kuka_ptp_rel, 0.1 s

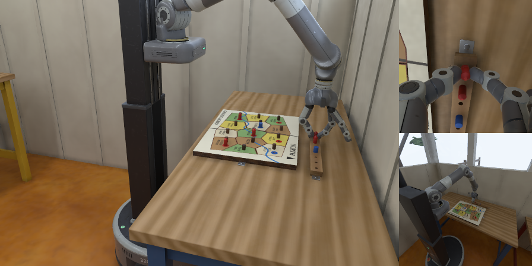R joints 20 61 10 79 -26 47 -20, 682 -148 44, 0 0 -100, 100 5 0, 8, tips 0 -17 175, 30 108 170, 0 14 178, -30 109 169. Torso joints 916. Base. Camera 586 -1352 517, -27 88 -39, 96 29 1

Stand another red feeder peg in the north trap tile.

PTP_REL {A1 -0.03, A2 -0.20, A3 0.01, A4 0.15, A5 0.01, A6 0.05, A7 0.02}
GRIP(0.0)
SET_ring({ring_x 0.0, ring_y -2.6, ring_z 1.6})
